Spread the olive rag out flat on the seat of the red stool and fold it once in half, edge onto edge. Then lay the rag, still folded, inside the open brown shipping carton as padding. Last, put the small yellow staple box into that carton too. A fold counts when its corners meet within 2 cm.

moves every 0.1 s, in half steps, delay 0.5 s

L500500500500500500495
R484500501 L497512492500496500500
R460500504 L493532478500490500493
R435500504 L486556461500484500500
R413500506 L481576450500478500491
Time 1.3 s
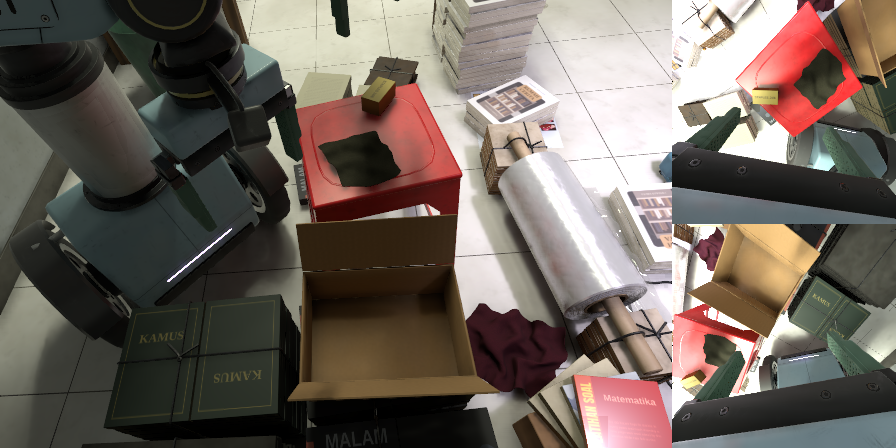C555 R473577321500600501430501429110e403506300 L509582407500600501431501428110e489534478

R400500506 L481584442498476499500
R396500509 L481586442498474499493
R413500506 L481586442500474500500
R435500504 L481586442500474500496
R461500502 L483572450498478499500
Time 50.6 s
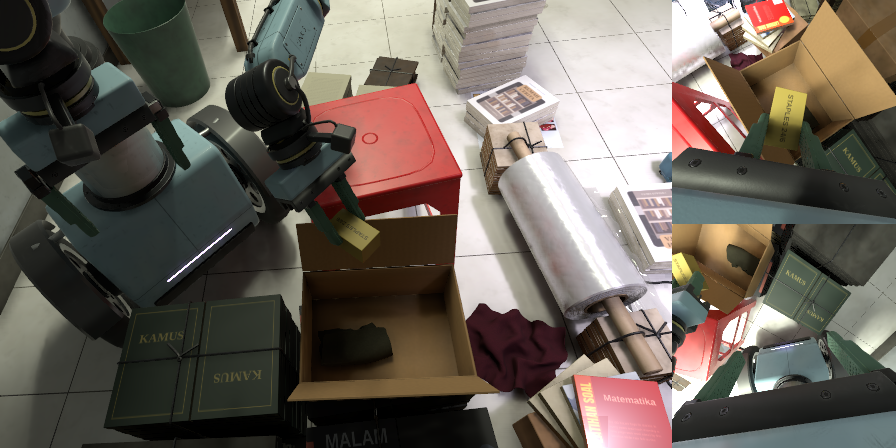C555 R439580323500600500430500428110e381501282 L496620333539585465432500426039e482569426

L498576465
L497582462e467514451
L497582462
L499580463
L496580464
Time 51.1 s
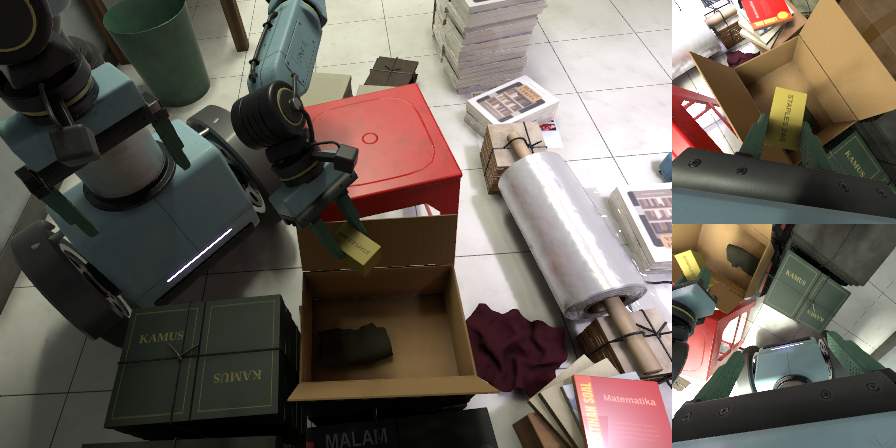C555 R439580323500600500430500429110e381501282 L496630328539585465432500426039e478572421

L498568470
L498554474
L500544479
L500536482
L498520490
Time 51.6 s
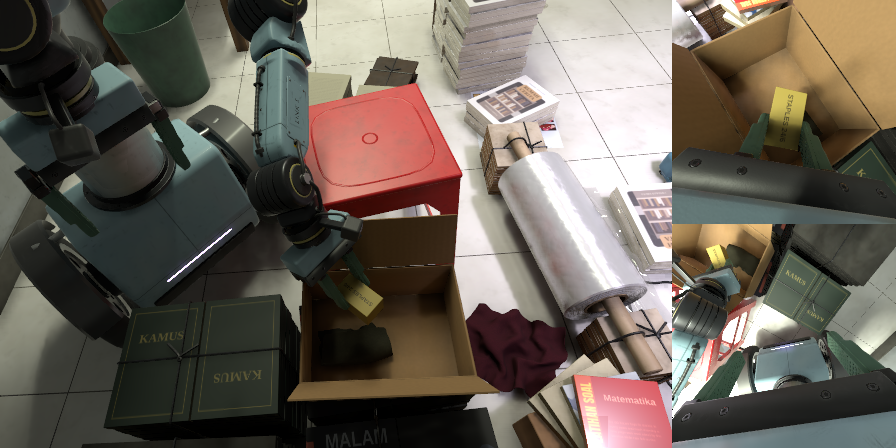C555 R439580323500600500430500428110e381501282 L495652319539585465432500426039e467575405

L497506496
hold
hold
L501500498500500500515
hold
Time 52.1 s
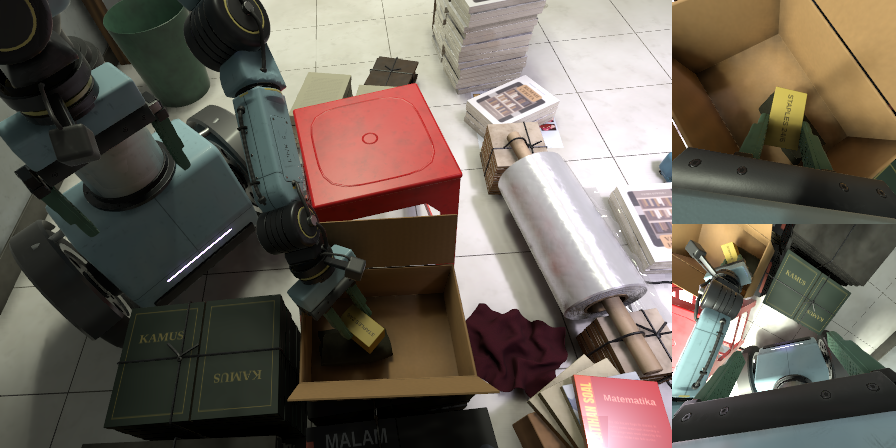C555 R439580323500600500430500428110e381501282 L495664314539585465432500427039e457573392

hold
L499500502
L501498503
L500482509
L500462518
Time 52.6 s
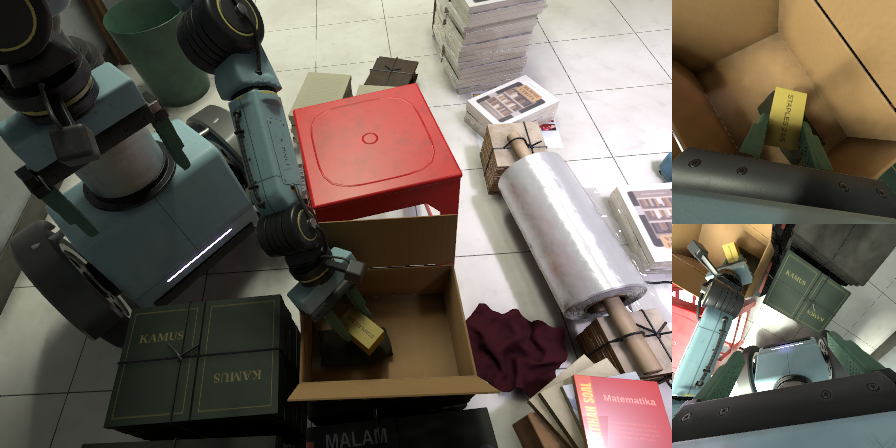C555 R439580323500600500430500428110e381501282 L495664313539585465432500426046e455572389

L501444528e559512581
L501430532e560502579
L503420538
L501412541
L501410541
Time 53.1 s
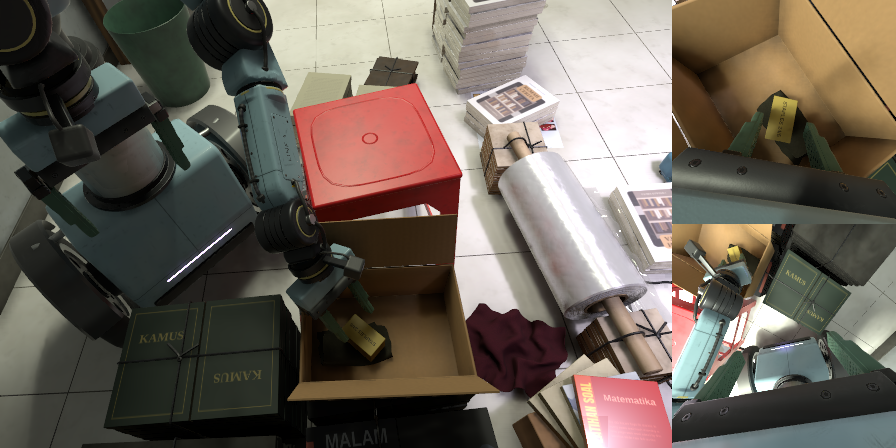C555 R439580323500600500430500429110e381501282 L495659315539585465432500426054e461574397

L502410539
L504410540e540474548
L503414538e538472543
L503428529
L502448517
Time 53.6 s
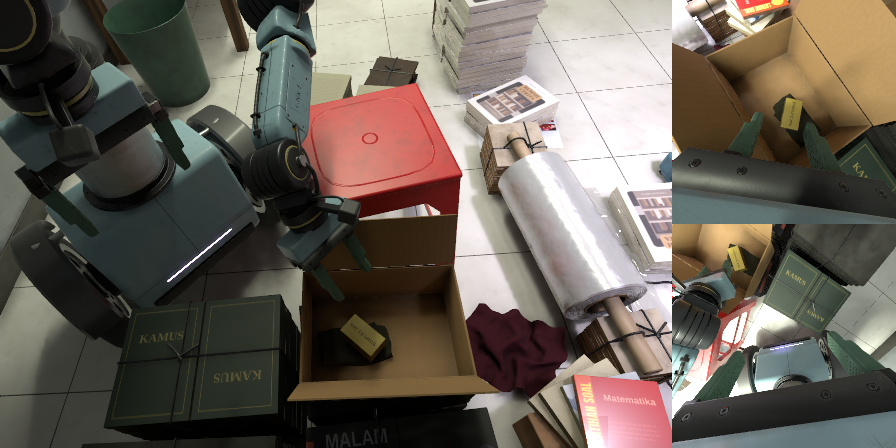C555 R439580323500600500430500428110e381501282 L495640324539585465432500426054e473574414

L503472508
L501492503
hold
hold
L500502496493490505504
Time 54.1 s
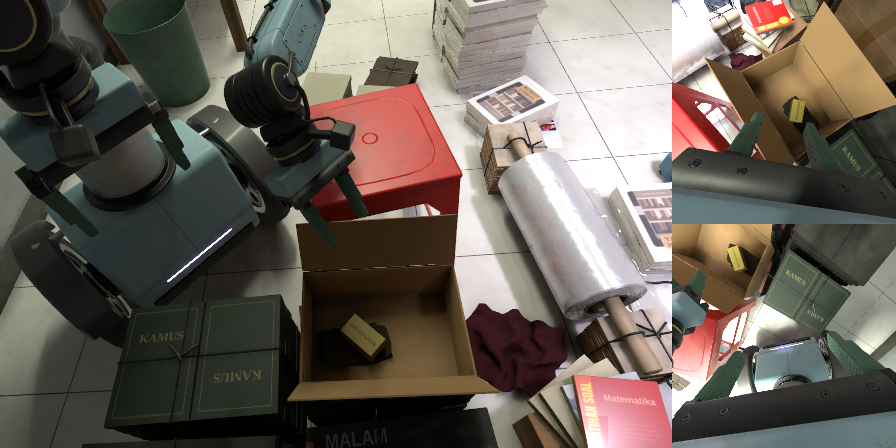C555 R439580323500600500430500428110e381501282 L496617334539585465432500426054e483568427

L500504491485476510512
L501508489477464517500
L500510487473456522508
L502512488470450523500
L501510485469450524509
L503510486469450524500e470524498
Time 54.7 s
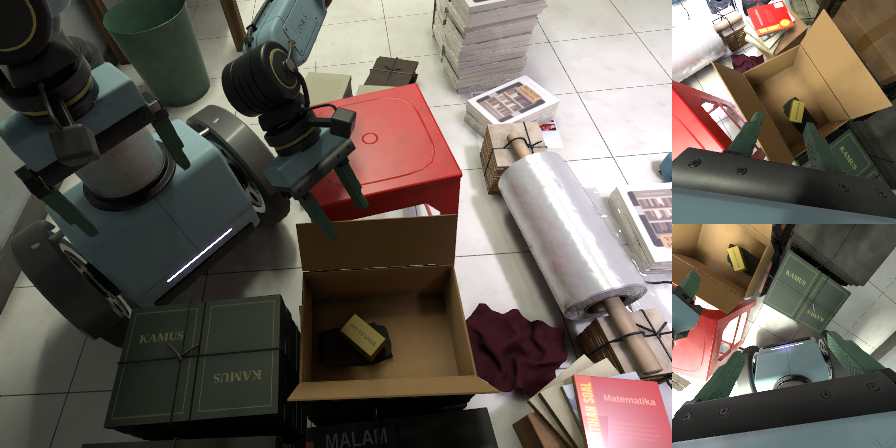C555 R439580323500600500430500428110e381501282 L496616334539585464437496423064e482569427

L503510486470450523508
L502510488470450523500
L502512488469450524508
L503512486469450524500
L502512488470450523508
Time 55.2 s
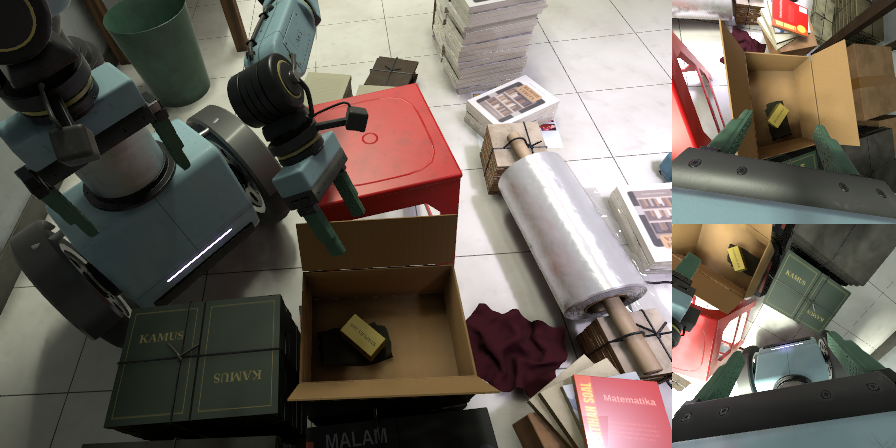C555 R439580323500600500430500428110e381501282 L496618330538583458479464409083e474576427

L504510488468450522500e458522489
L505514487470452523503
L507530479477464517500
L509548471486478509500
L511564465494490503500
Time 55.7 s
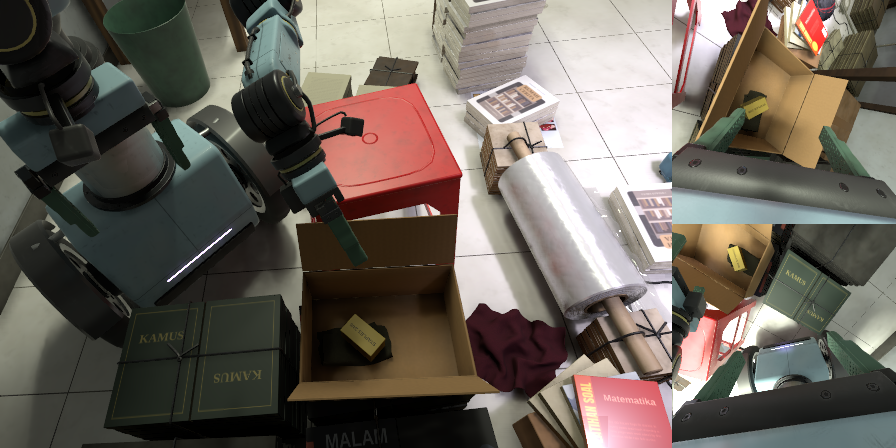C555 R439580323500600500430500429110e381501282 L497622326541579454531441426106e462584425

L513574462
L514578460e498482443
L514576460e502474436
L512564468
L509550475
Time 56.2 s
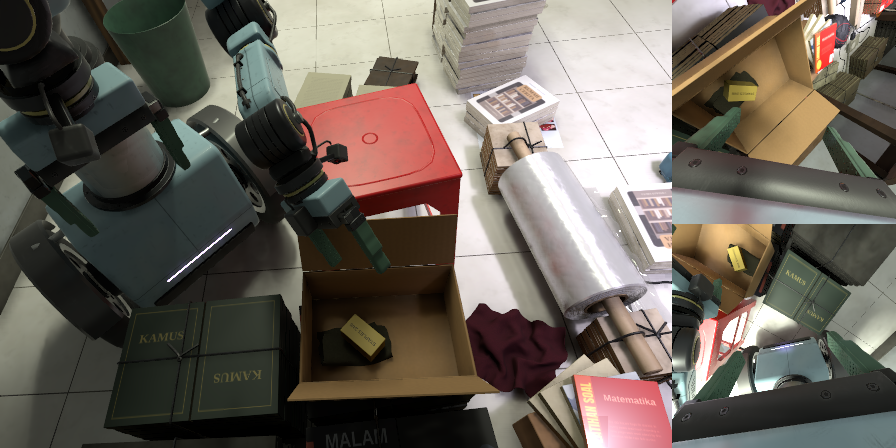C555 R439580323500600500430500428110e381501282 L499631320545576452561435454110e453586417

L508540480
L508534481
L504520488
hold
hold
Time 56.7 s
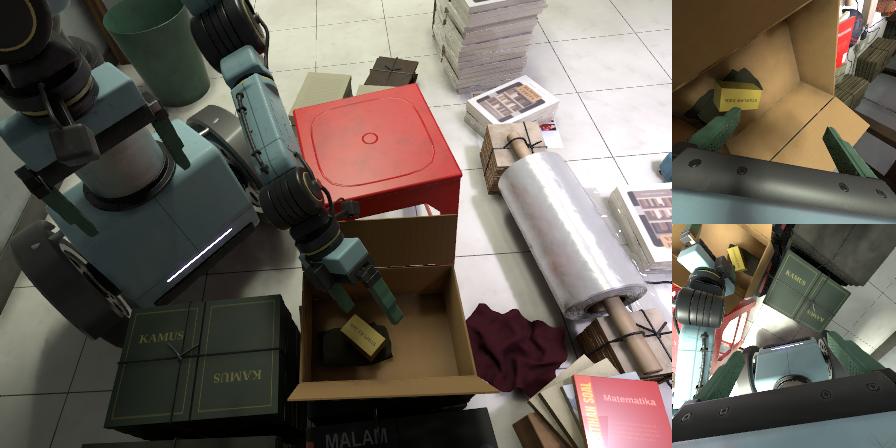C555 R439580323500600500430500428110e381501282 L502650311545576452561435455110e453580400

hold
hold
hold
L500504500
hold
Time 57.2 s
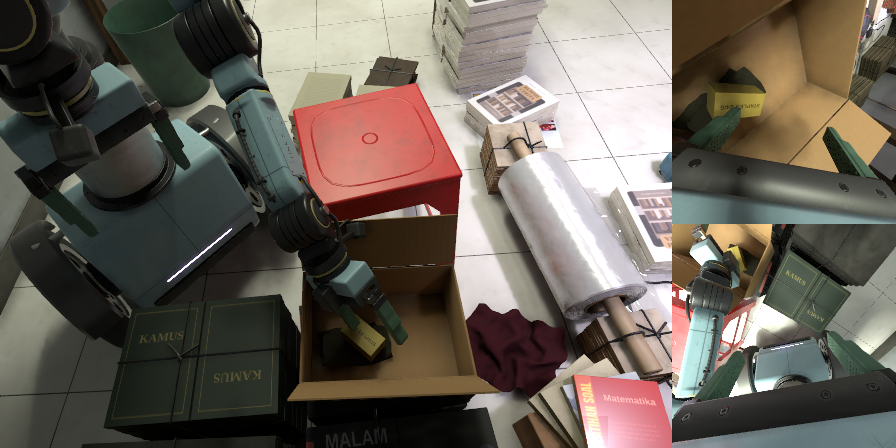C555 R439580323500600500430500428110e381501282 L503656308545576452561435454110e452575392

L500502500
hold
L500504500
L500504500
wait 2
L502502501
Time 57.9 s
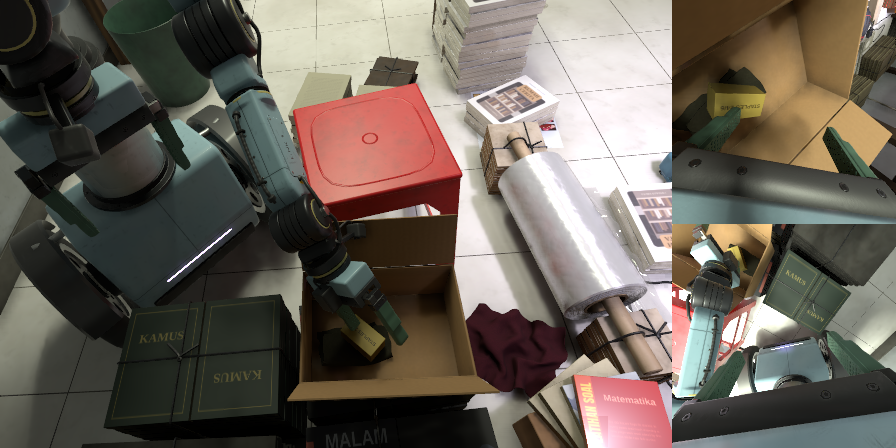C555 R439580323500600500430500428110e381501282 L503657308545576452561435454110e452574391

L500506500
L500506500
hold
L500502500
L498502499
hold
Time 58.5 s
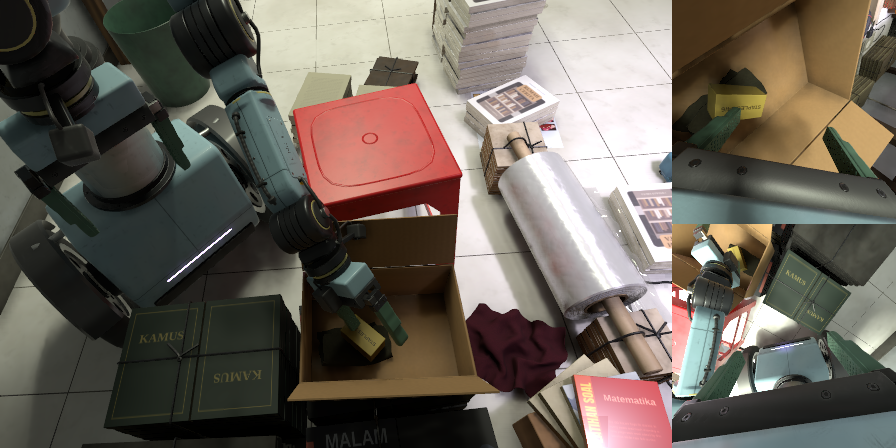C555 R439580323500600500430500428110e381501282 L503658308545576452561435454110e452573389

L500502500
L500504500
hold
hold
hold
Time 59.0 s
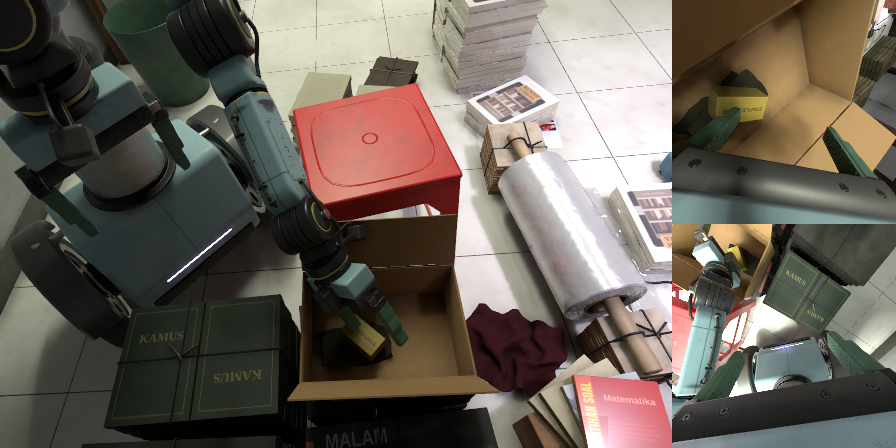C555 R439580323500600500430500428110e381501282 L503659308545576452561435454110e452572388

L502502501500498500500
hold
L499502502500498500500
hold
L499502502
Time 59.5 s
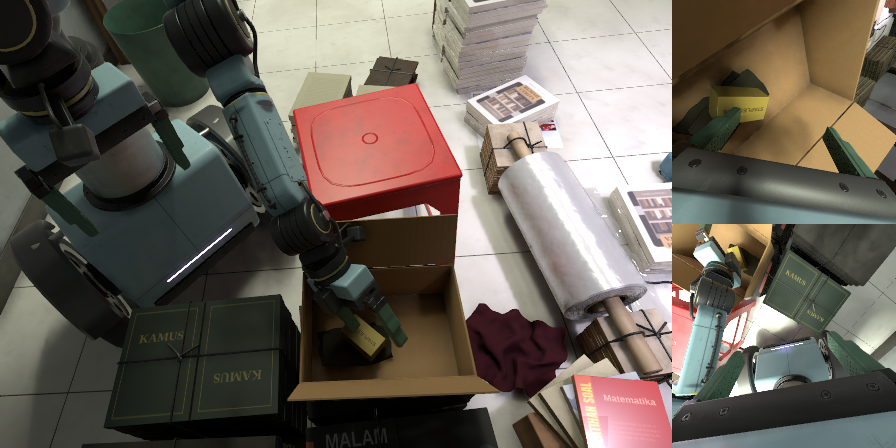C555 R439580323500600500430500428110e381501282 L503659308545576452561435454110e452571386

L501502503
L501504503
L497504501502500501500
L494502499
L491504500502500501500
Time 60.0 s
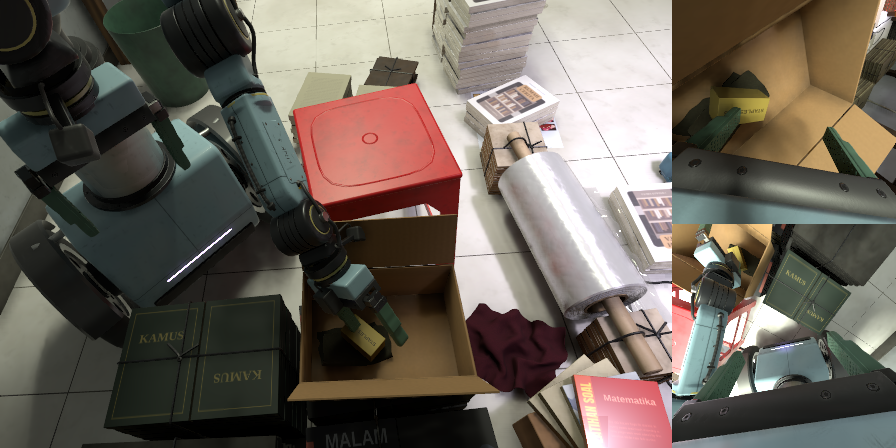C555 R439580323500600500430500428110e381501282 L503659308545576453562435455110e452570385

L492504503
L492502503501500503500
L495502504
L496502503502500501500
L497502501502500501500
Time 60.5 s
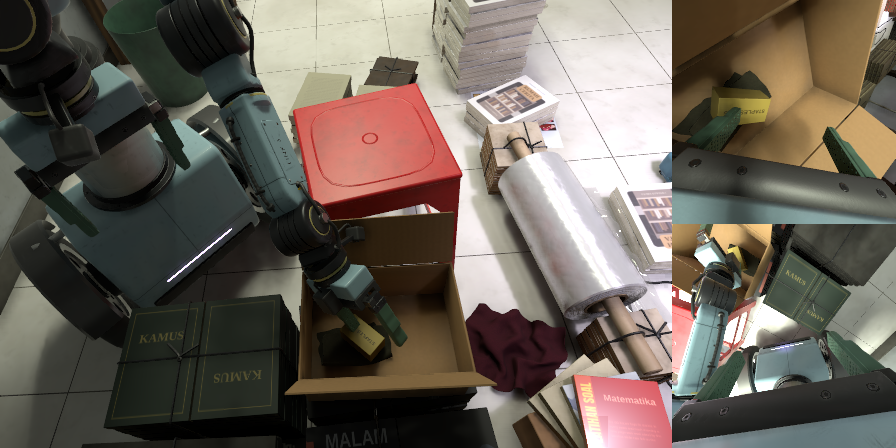C555 R439580323500600500430500428110e381501282 L502660308545576453562436455110e452568383

hold
hold
hold
L499502502
L496502503
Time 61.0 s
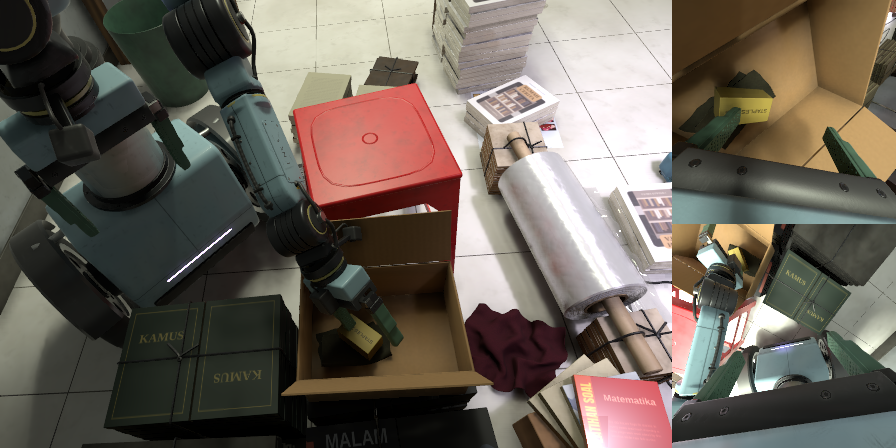C555 R439580323500600500430500428110e381501282 L501660309544577455563437454110e451571387

L496504503501500503500
L496504503503500504500
L495502502
L494504503501500503500
L495504504503500504500
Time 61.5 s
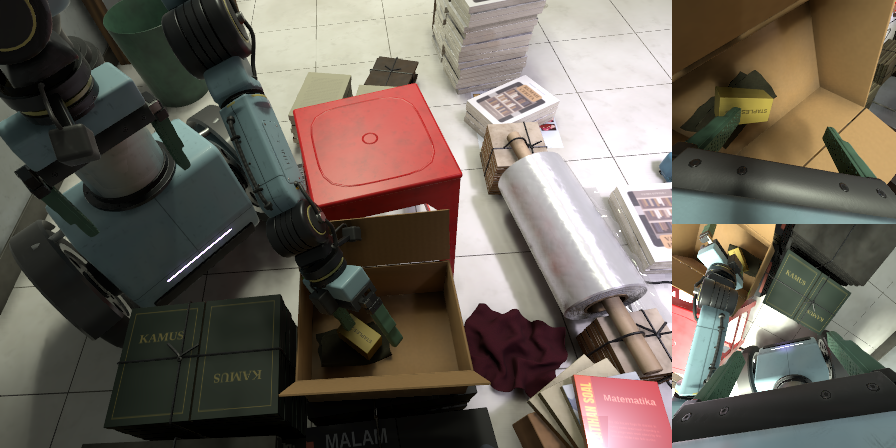C555 R439580323500600500430500428110e381501282 L501660309544578455563437453110e451572387

L496504503
L496502500502500501500
L496502500502500501500
hold
hold
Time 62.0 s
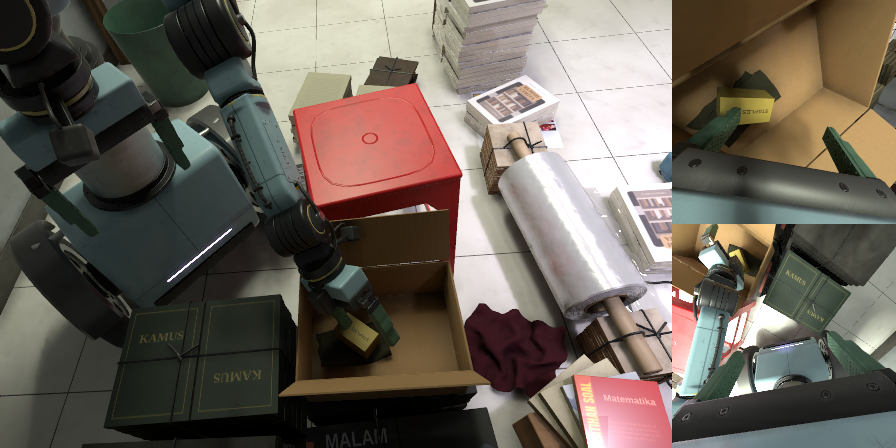C555 R439580323500600500430500428110e381501282 L500661310542579456564440452110e451573388

L500494500
L500486500499498502500
L500480500498496504500
L496476498499494506487
L491462500498486517500
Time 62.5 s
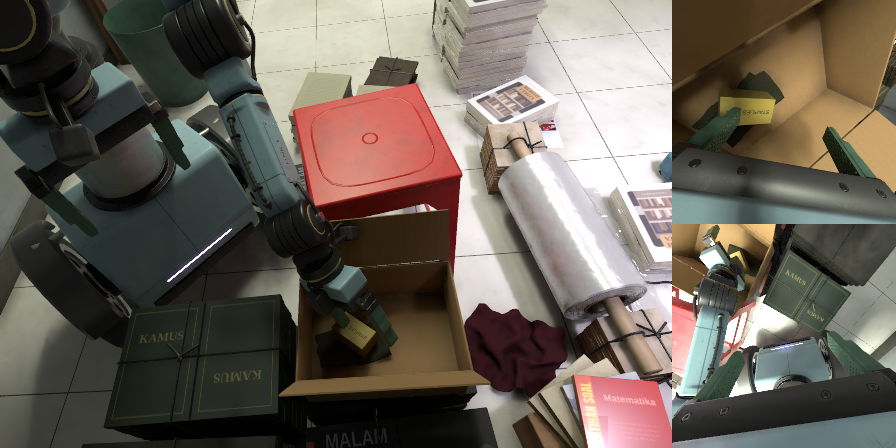C555 R439580323500600500430500428110e381501282 L499661310541581458565441451110e451572388

L482448500496478529479
L468446506496474538500
L458450512496470543482
L447458519496470543500
L438466524496470543480
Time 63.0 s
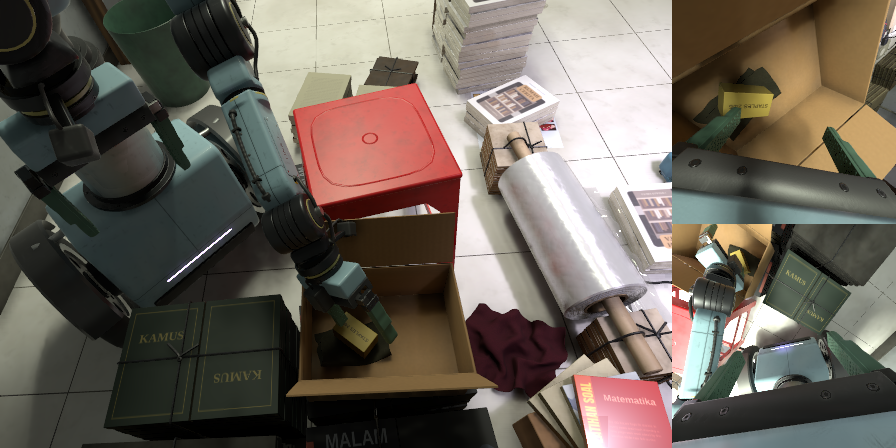C555 R439580323500600500430500428110e381501282 L498657310539582459569444454097e451578394

L434470526497468544500e471520521
L435472525496470541489
L449478520497476532500
L463484514499484524500
L481492506500492513500
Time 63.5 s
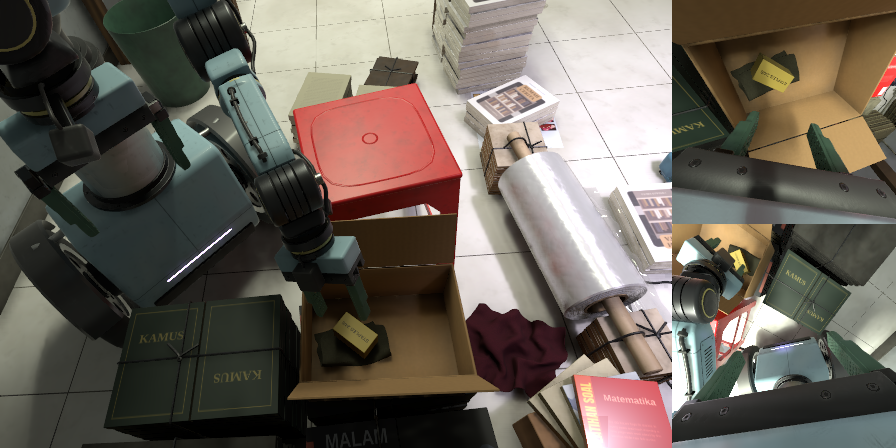C555 R439580323500600500430500428110e381501282 L487643313517591463594473478058e445583401

hold
hold
hold
L501528494504500500495
L501556489509500500489
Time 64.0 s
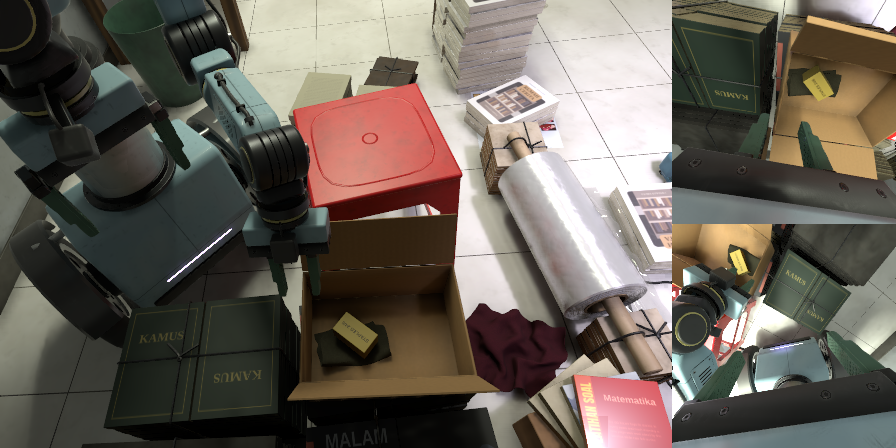C555 R439580323500600500430500428110e381501282 L474637319499592462600501499040e439587405

L501570485509500500500
L500572482507500499496
L499566481
L500558482501500498497
L499550484
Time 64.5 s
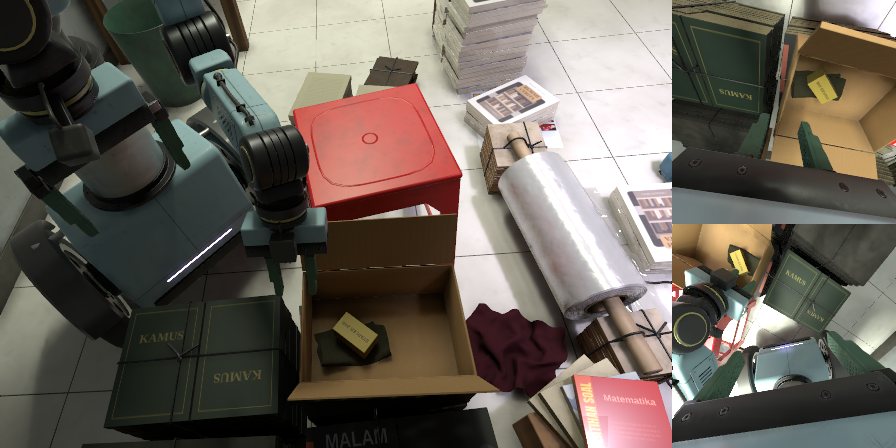C555 R439580323500600500430500428110e381501282 L473641318497593464600504501029e439585402

L499542484
L500526491
hold
hold
L499500502500500500478
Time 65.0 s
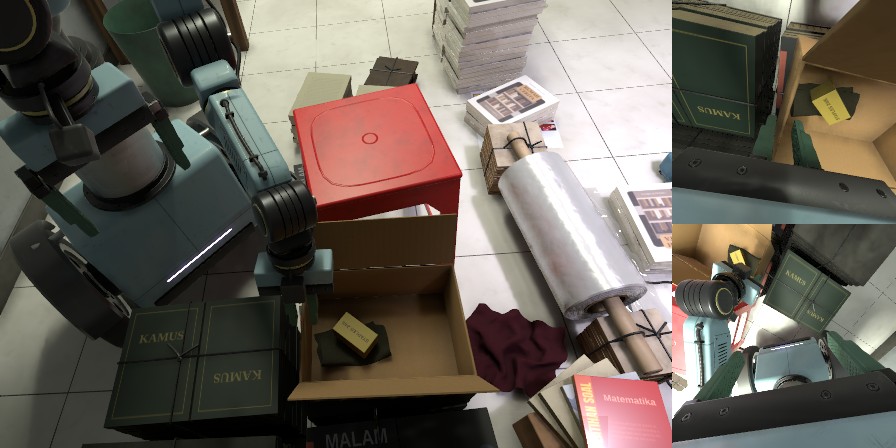C555 R439580323500600500430500428110e381501282 L473659313497595468600503500022e444578391

hold
hold
hold
hold
hold
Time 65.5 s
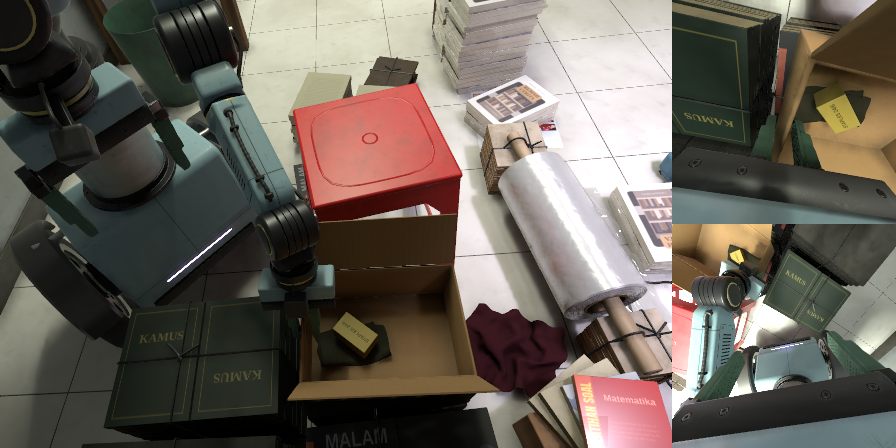C555 R439580323500600500430500428110e381501282 L473663311497595468600503500022e446574387

L501492498
L501482498
L503478499
L502480501
L500478500
L500478500
